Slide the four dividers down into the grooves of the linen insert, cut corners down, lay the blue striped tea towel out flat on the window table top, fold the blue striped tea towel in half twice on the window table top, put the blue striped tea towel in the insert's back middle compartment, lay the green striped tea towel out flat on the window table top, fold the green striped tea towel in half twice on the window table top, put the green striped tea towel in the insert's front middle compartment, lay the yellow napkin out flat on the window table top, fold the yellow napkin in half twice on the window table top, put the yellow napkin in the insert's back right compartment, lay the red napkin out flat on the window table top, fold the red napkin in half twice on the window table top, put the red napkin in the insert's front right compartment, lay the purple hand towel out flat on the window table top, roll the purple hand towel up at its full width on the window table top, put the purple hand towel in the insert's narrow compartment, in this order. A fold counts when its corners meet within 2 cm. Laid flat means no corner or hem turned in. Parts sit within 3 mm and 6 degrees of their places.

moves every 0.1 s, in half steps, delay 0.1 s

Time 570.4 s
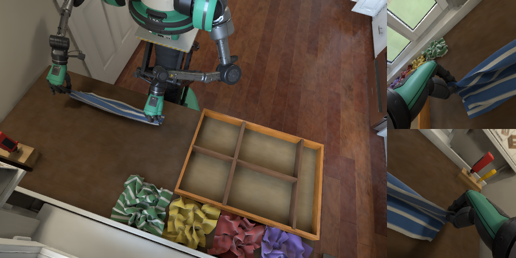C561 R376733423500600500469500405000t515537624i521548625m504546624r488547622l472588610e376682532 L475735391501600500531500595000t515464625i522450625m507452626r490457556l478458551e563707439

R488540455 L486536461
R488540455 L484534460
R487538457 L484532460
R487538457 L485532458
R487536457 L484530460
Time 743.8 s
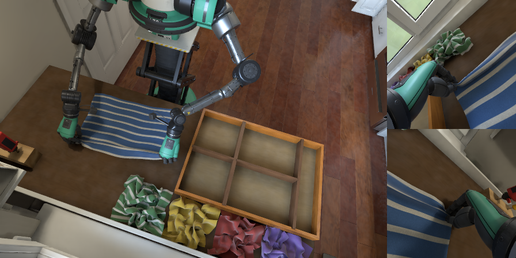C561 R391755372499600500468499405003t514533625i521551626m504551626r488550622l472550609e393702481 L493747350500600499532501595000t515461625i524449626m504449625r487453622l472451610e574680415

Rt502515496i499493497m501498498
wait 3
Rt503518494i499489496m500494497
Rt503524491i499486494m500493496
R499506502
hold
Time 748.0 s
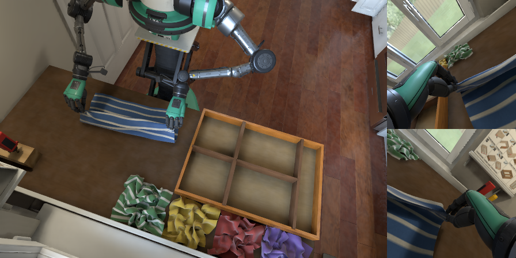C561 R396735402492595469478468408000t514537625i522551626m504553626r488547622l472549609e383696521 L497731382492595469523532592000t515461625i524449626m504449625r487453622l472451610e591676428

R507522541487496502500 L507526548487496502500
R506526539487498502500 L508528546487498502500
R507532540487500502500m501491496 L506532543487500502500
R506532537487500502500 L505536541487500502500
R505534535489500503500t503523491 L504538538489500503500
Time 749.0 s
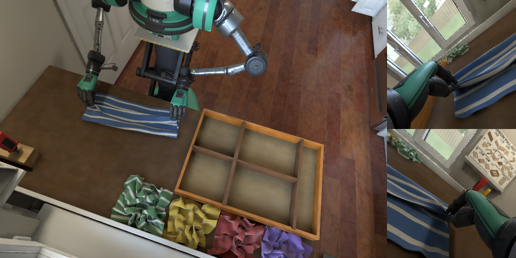C561 R399750420489586451482450415000t514537624i522551626m504553627r488547622l472549609e405698547 L500748403489587451520550584000t515461625i524449626m504449625r487453622l472451610e590687438

R503510511 L503516511
R502504507 L502508507
hold
R500500500
hold
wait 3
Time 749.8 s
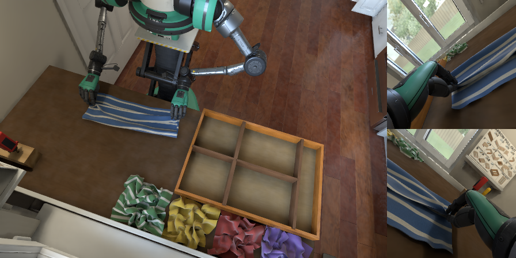C561 R400751422489586451482450416000t514537624i522551626m504553627r488547622l472549609e407698548 L501751405489587451519550584000t515461625i524449626m504449625r487453622l472451610e589688439

R501500502 L500498500
R503498505 L499498502
R506498510 L501496502
R505496512 L501496504498498499500
R505496512 L501496502
R504498509 L501498502
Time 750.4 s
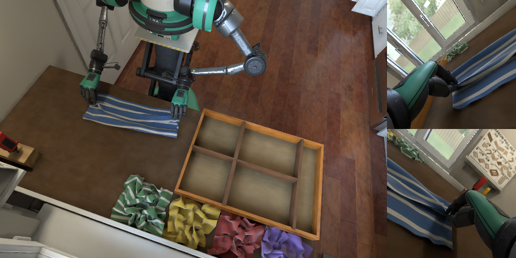C561 R401751424489586451482450416000t514537624i522551626m504553627r488547622l472549609e409698549 L501750405490586450519551584000t515461625i524449626m504449625r487453622l472451610e589688439

hold
hold
hold
Rt503519493i498490496m500494497r499503500l500503501 Lt502480492i497509496m500503498r500497500l499498500
R500498500t502503498i499505500m500507499r499511501l498512502 Lt501497497i498496500m499491500r500489501l497487502
Rt501484500i500523501m500520499r499527501l498524501 Lt500518500i498478501m500477501r499474502l498475501
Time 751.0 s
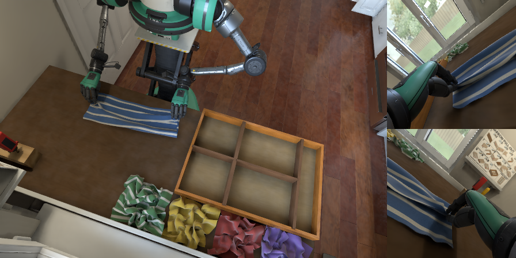C561 R401751425489586451482450416001t514537624i521552626m504554626r487549622l472551610e410697550 L501750405490586450519551584000t515461625i523448626m504448625r487451622l472449610e589688439

Rt501477500i500523500m500524500r499528500l500524500 Lt501526500i500474500m500475500r500475501l500476500
Rt500478500i500516499m500516499r501518499 Lt500524500i499478499r501484499l502483498
Rt500489500i500509499m500508500r501508499l502509499 Lt500511500m500492499r501492498l502490498
Rl502506499 Li499497499r500494499
Rt500499500m500502500l501504499
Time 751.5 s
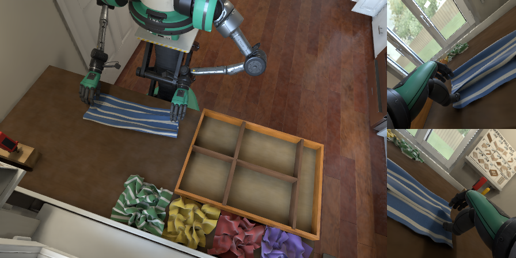C561 R401751425489586451482450416048t515514624i521577626m504578626r487579622l472579610e409697550 L501750405490586450519551584050t515486624i521421625m504421625r487423622l472420609e589688439

Lr500498500
R500500500
L499498502502502501500
R502496501502502499500 L499496502504502501500
R501492502507504498500 L502492501509504498500
R501490502511506497500 L502490501513506498500
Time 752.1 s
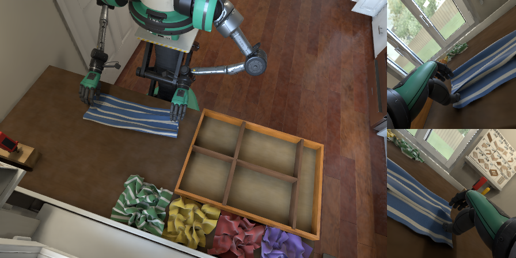C561 R401750425489587452481451415050t515514624i521579626m504580625r487580622l472582609e408697550 L501749406489587452520549585050t515486625i521421625m504421625r487420622l472418609e590687439

R499490502516506496500 L502490501518508497500
R500490500520506495500 L502492501520506495500
R500492500521506493500e443484475 L500492500520506495500
R500492500521506493500e447486473 L501494498520506495500
R500492500521504493500 L502494499521506493500
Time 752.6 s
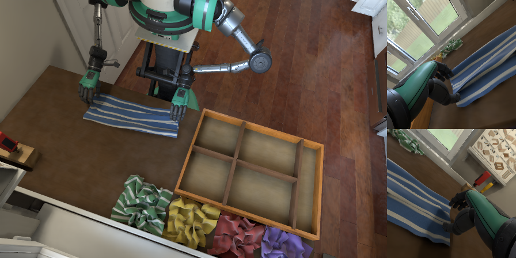C561 R401748426490593465475464410050t515514624i521579626m504580625r487580622l472582609e399694547 L502748406490593466526536590050t515486625i521421625m504421625r487420622l472418609e593682438

R500492500520504495500 L502492499521506493500
R500494500518504495500 L502494499518504495500
R501496498514504496500 L501496498514504496500
R501498498509502498500 L500498500509502498500
hold
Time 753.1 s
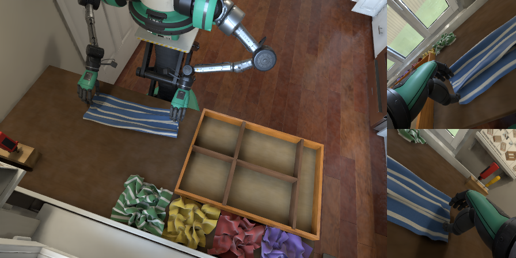C561 R402747426494598481470480407050t515514624i521579626m504580625r487580622l472582609e390692541 L502747406494598482531519593050t515486625i521421625m504421625r487420622l472418609e595677435

hold
hold
R496500493504498499500t500506500i500494500m500494500r500495500l500495500 L498500493502498499500t500495500i500505500m500505500r500505500l501506500
R492502483509498498500m500490500l500490500 L496502484507496496500i500510500m500510500
R488504476512496495500i500494500m500495500r500495500l500496500 L493504475512496495500t500495500i500505500m500505500r500505500l500505500
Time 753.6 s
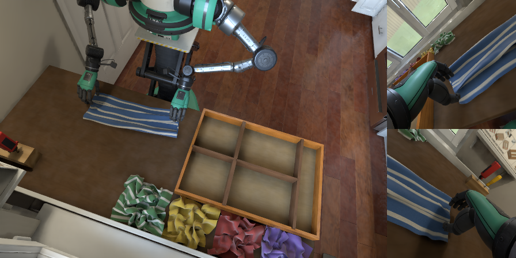C561 R401747426494598483470482406048t515515624i521577626m504578625r487579622l472580609e389693539 L502747406494599484531517594048t515485625i521422625m504422625r487421622l472420609e595677435

R487504471514494496500t500504500i500495500m500495500r500495500l500496500 L492504471514494496500t500495500i500504500m500505500r500505500l500505500
R486502469516492496500r500495500 L492504471514494496500t500495500i500502500r500505500
R488502470516492496500t500503500l500497500 L492502471514494494500t500499499i499500500m500501500
R488504470516494494500t500501500i500498500 L492506471514494494500t500494499i500503500m500502500e479504478
R489508472514494496500t500506499i499496499m500498499 L493508473514494496500t500498500i500501500m500501500e479504478
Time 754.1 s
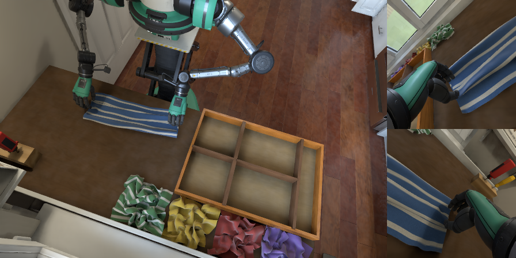C561 R398749419498600496474495403032t515522624i521569626m504569625r487570622l472572609e383693527 L500748400499600496527504596032t515477625i521430625m504430625r487429622l473428609e591679431

R493518481509496498500t499500500i500500499m500499500 L494518484509496498500t500495500i500502500e485506487
R498526493t500501500i500502500m500501500 L497524495t500501500i500499500
R501522498 L500522500
R502516501m500501500 L502518501
R500508500
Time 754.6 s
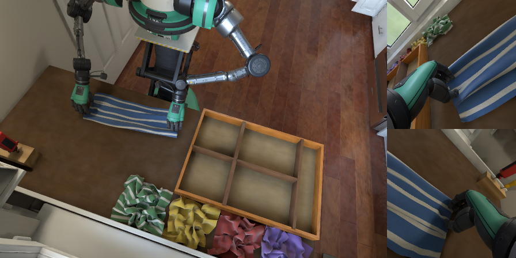C561 R397753415500600503477503403030t515524624i521569625m504569625r487570622l472572609e382696521 L499753396501600503524497597029t515475624i521431625m504431625r487430622l473428609e587681428

R500504500
Li500501500
hold
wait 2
L500500500
R500500500 L500502500
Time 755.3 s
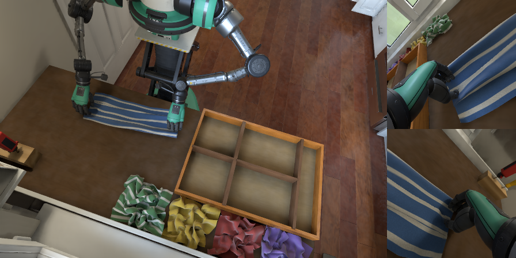C561 R397754415500600503477502403030t515524624i521569625m504570625r487570622l472572609e383696521 L499754396501600502524498597029t515476624i521431625m504431625r487430622l473428609e587681428

R500502500
L499502502
R500502500 L499502502
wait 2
Lm500499500
hold
R501500504t500493501i500507500m500506500r500506500l500506500 L501502504t500507500i500493500m500492500r500494500l500494500
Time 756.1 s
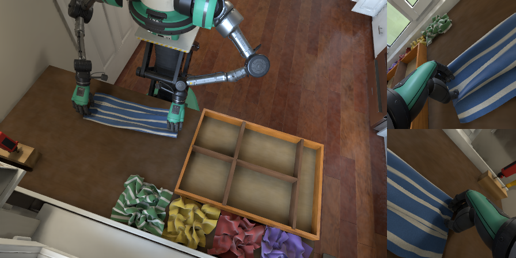C561 R397755415500600502477502403030t515524624i521569625m504570625r487570622l472572609e383696521 L499754396501600502524498597029t515475624i521431625m504431625r487430622l473428609e587681428

R504502509499500498500t500485500i500514499m500512500r500511500l500512500 L503502511500498500500t500515500i500488500m500485500r500489500l500491500
R504502516t500478500i500521499m500516500r500516500l500516500 L505500518t500522500i500482500m500478500r500487500l500484500
R505502518498500499500t500473498i499525498m500519500r500517500l501515498 L505502520498500501500t500526499i500478500m500474499r500485500l500486499
R503502518498500501500t500473497i499526497m500523499r500517500l501513496 L505502518t500523498i500479499m500472497r500483500l500487497
R503502518t500485498i500519497m500527498r500516500l500512495 L505502518498500499500t500514499i500485500m501473496r500481500l500490496
